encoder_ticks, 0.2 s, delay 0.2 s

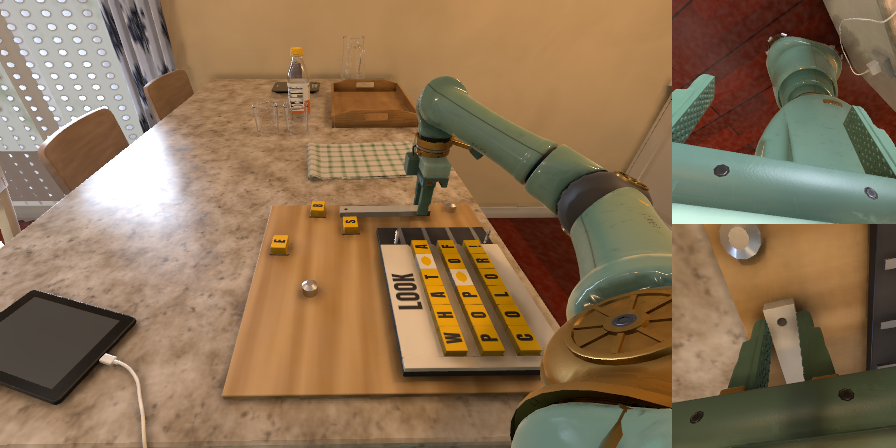R joints 49 75 -23 77 122 -129 -7, 440 -601 30, 1 1 -100, -72 69 0, 23. L joints 148 46 -86 113 -96 140 -156, 320 189 315, 0 0 -100, 0 -100 0, 110. Torso joints 274. Base. Head -45 36. Camera 155 -62 404, 57 -57 -59, -71 -71 0
2607,2903,1787,2925,3435,575,1972,23,3730,2566,1070,3338,958,3638,270,110,274,0,0,2048,1536,2458

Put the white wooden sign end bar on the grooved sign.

2598,2933,1787,2953,3466,575,1987,0,3730,2567,1070,3339,958,3638,270,110,274,0,0,2048,1537,2458
